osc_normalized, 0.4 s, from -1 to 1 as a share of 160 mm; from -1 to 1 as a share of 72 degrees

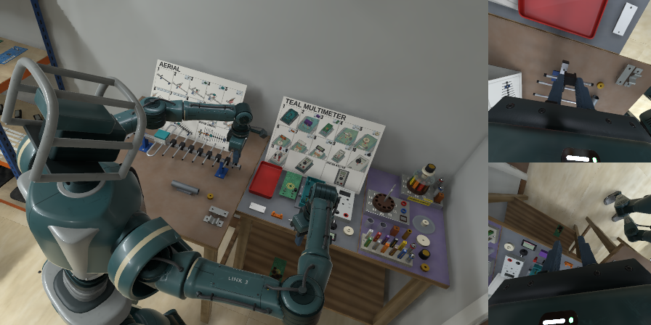R 461 -381 182, 0 0 -100, -92 39 0, 32. L 601 30 130, -1 -1 -100, -90 -44 1, 23. Base. Camera -141 -558 1056, 57 42 -71, 68 -73 11

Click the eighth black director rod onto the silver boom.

[0.000, 0.000, 0.000, 0.000, 0.000, 0.000, 0.42, 0.063, 0.019, -0.076, 0.003, 0.000, -0.028, 0.79, 0.000, 0.000, 0.000]
